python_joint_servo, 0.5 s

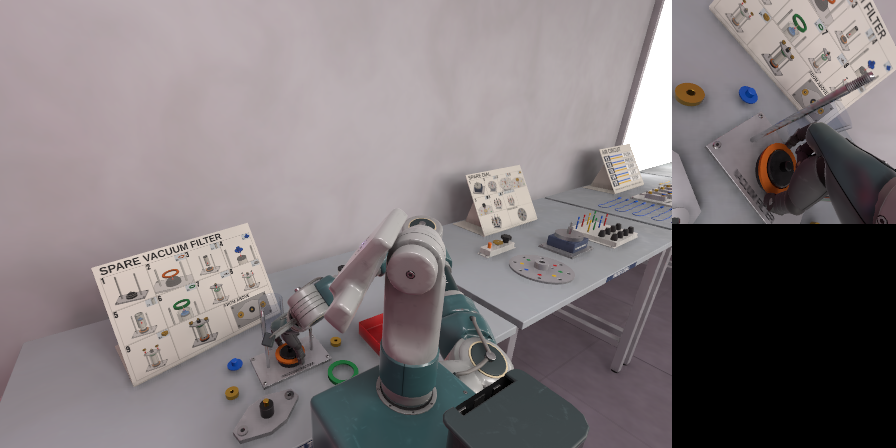R joints 111 28 -106 125 63 -78 84, 461 10 31, 4 -16 -99, 96 27 -1, 48, tips 15 5 124, 15 89 125, 6 45 62, -10 43 56, -22 41 51. Torso joints 565. Base. Camera -204 253 657, 80 -47 -37, -51 -86 -2
arm.servo_j([1.929, 0.497, -1.857, 2.189, 1.092, -1.357, 1.464])
arm.gripper.move(0.048)
arm.move_thumb(0.015, 0.005, 0.124)
arm.move_index(0.015, 0.089, 0.125)
arm.move_middle(0.006, 0.045, 0.062)
arm.move_ring(-0.010, 0.043, 0.056)
arm.move_little(-0.022, 0.041, 0.051)
torso.move(0.565)
base.move(0.000, 0.000, 0.000)

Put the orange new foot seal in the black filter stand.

arm.servo_j([1.923, 0.497, -1.860, 2.189, 1.085, -1.356, 1.467])
arm.gripper.move(0.053)
arm.move_thumb(0.015, 0.000, 0.124)
arm.move_index(0.015, 0.094, 0.125)
arm.move_middle(0.006, 0.045, 0.063)
arm.move_little(-0.021, 0.041, 0.052)
